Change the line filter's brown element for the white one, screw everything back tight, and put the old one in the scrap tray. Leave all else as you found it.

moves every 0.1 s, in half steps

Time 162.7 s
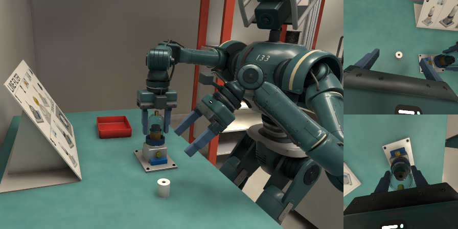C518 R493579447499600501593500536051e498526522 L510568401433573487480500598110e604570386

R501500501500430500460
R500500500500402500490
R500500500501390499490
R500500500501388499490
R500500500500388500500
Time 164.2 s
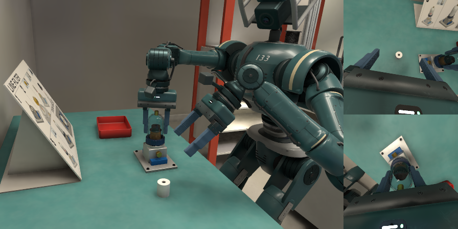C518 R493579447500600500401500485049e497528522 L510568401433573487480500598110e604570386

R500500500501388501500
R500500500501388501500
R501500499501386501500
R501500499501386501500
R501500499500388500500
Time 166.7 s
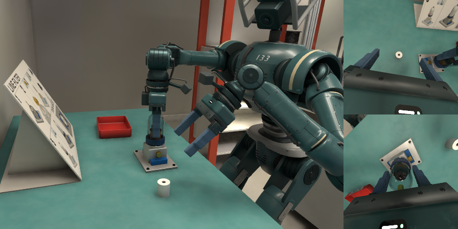C518 R493579447500600501508501400062e498528522 L510568401433573487480500598110e604570386

R500500500501612501500
R500500500499612501500
R500500500499612501500
R499500501500612500500
R500500500500610500500
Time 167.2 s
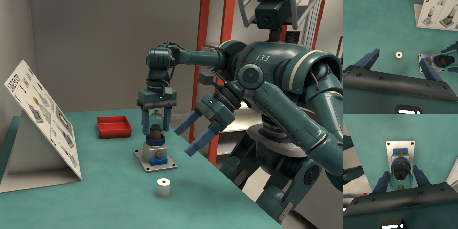C518 R493579447499600501413500451062e498528522 L510568401433573487480500598110e604570386

R500500500500610500500
R500500500500612500500
R500500500500612500500
R500500500500612500500
R500498500500612500500
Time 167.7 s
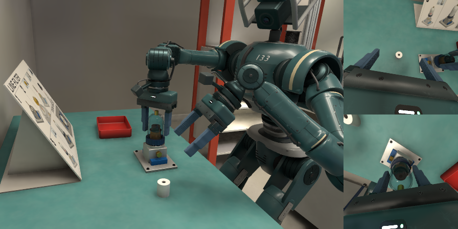C518 R493579447500600501413499550062e498527522 L510568401433573487480500598110e604570386

R500498500501612501500
R500500500501612501500
R500500500499612501500
R500500500499612501500
R500500500500612500500
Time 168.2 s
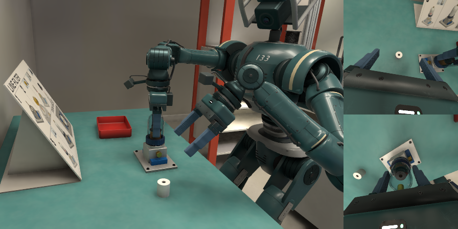C518 R493579447499600501499499600062e498526522 L510568401433573487480500598110e604570386

R501502499500610500500
R500500500500612500500e500502497
R500500500500612500500
R500500500500606500500
R500500500500582500500
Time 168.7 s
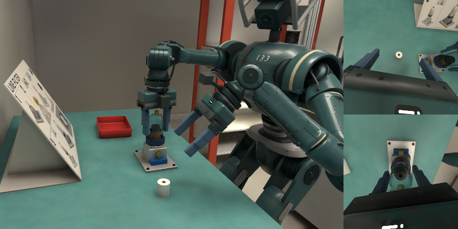C518 R493579447499600501584500554062e498526522 L510568401433573487480500598110e604570386

R500500500500552500460
R500500500500510500460
R500500500500470500460
R500500500500432500460
R500500500501404499490
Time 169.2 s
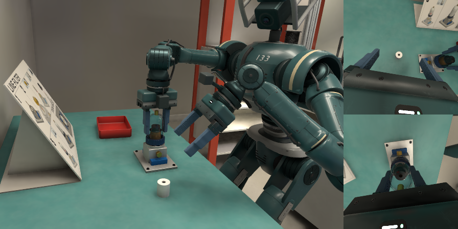C518 R493579447499600501583500556049e498526522 L510568401433573487480500598110e604570386

R500500500501390499490
R500500500500386500490
R500500500501386499500
R500500500501388499500
R500500500501388499500
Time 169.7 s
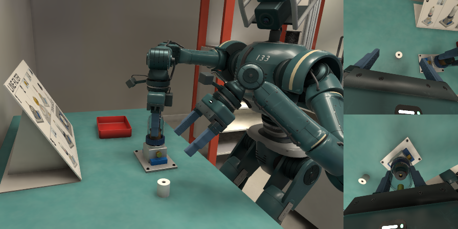C518 R493579447499600501505499600049e498527522 L510567401433573487480500598110e604570386

R500500500501388499500
R500500500501388499500
R500500500501386499500
R500500500501386499500
R500500500503388500500
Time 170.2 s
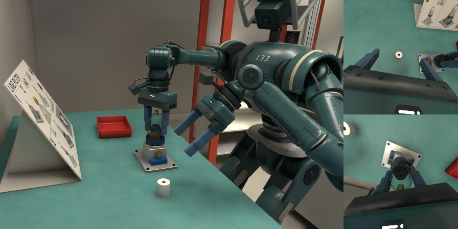C518 R493579447499600500411499545049e497528522 L510568401433573487480500598110e604570386

R500500500503388500500
R500500500501388501500
R500500500501388501500
R500500500501388501500
R500500500501386501500
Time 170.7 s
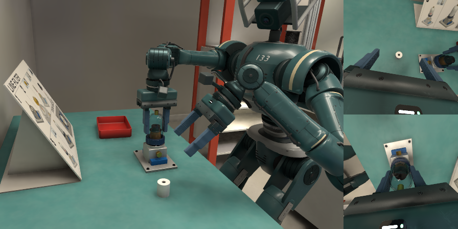C518 R493579447500600500415500447049e497528522 L510568401433573487480500598110e604570386

R500500500501386501500
R501500499501388501500
R501500499501388501500
R500500500500386500500
R500500500500386500500
